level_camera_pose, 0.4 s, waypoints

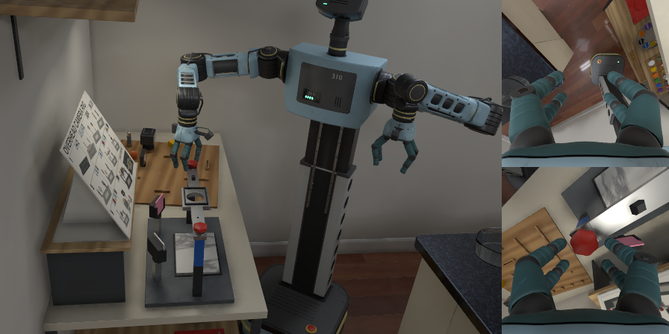R -148 726 1403, 0 100 0, -39 0 -92, 52, tips 19 -34 131, 19 35 131, -19 34 131, -19 -34 131. L 455 579 1212, 0 100 0, -89 0 46, 60, tips 19 38 131, 19 -38 131, -19 -37 131, -19 38 131. Base. Camera 978, 4 46 89, 100 -9 0
R463681601500600500461500408052t500500500i500500500m500500500r500500500 L614645553500600500411500546060t500500500i500500500m500500500r500500500 B500500500

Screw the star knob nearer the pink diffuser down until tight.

R463681601500600500466500406052m500499500r500501500 Lt500501500i500501500
